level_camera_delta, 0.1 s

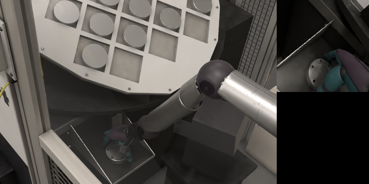R -14 1199 888, 1 100 0, -80 1 60, 96, tips 15 -12 123, 21 105 124, 4 106 125, -13 106 122, -28 104 102. Camera 1224, 4 71 71, 100 -5 0

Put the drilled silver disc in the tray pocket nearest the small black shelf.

R500501499500500500496t500505501i500493501m500495500r500495500l500498502
